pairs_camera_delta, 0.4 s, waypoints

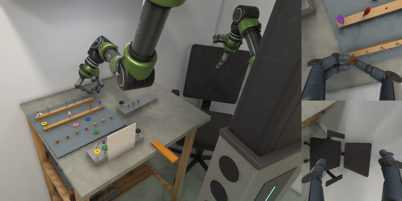R 327 -239 1073, -21 11 97, 0 -99 12, 126, tips 0 -75 146, 12 74 147, -12 74 147. L -287 -36 1048, -9 83 56, -93 14 -35, 9, tips 0 16 128, 12 -11 131, -12 -10 130. Base. Camera 629, 9 -83 -55

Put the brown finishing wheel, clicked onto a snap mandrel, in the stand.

R: position x=-1 y=+0 z=+0 rotation rx=+0.1 ry=+0.0 rz=-0.1 thumb thumb_x=+0 thumb_y=+0 thumb_z=+0 index index_x=+0 index_y=+0 index_z=+0 middle middle_x=+0 middle_y=+0 middle_z=+0 | L: position x=+17 y=-31 z=-24 rotation rx=-0.4 ry=+2.1 rz=+1.2 grip=-9 thumb thumb_x=+0 thumb_y=-12 thumb_z=-7 index index_x=+0 index_y=+11 index_z=-6 middle middle_x=+0 middle_y=+8 middle_z=-4 | base forward=+0 left=+0 turn_left=+0.0
